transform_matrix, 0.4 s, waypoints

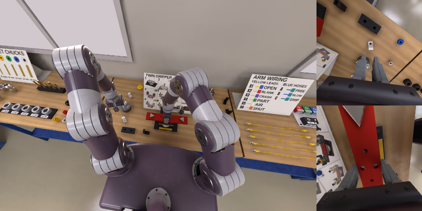R 393 6 105, 0 0 -100, -100 -1 0, 58. L 371 329 182, 0 0 -100, -36 93 0, 19. Base. Head 8 57. Camera 12 12 853, 53 8 -84, 14 -99 0
right matrix: 0.012 -1.000 0.001 0.393 -1.000 -0.012 -0.003 0.006 0.003 -0.001 -1.000 0.105; gripper: 0.058
left matrix: -0.933 -0.361 0.001 0.371 -0.361 0.933 -0.002 0.329 0.000 -0.003 -1.000 0.182; gripper: 0.019
base: 0.000 0.000 0.000
head: 0.145 0.998

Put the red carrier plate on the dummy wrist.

right matrix: 0.001 -1.000 0.002 0.393 -1.000 -0.001 -0.002 0.006 0.002 -0.002 -1.000 0.099; gripper: 0.048
left matrix: -0.933 -0.361 0.001 0.371 -0.361 0.933 -0.002 0.329 0.000 -0.002 -1.000 0.182
